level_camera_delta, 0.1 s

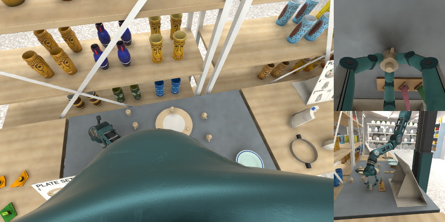R -359 896 258, 0 100 0, 95 0 -31, 27, tips 0 -21 152, 19 11 151, -19 11 151. Base. Camera 934, 0 89 45, 100 0 0

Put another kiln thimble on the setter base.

R510471500500506500485t500510496i488493495m513493494
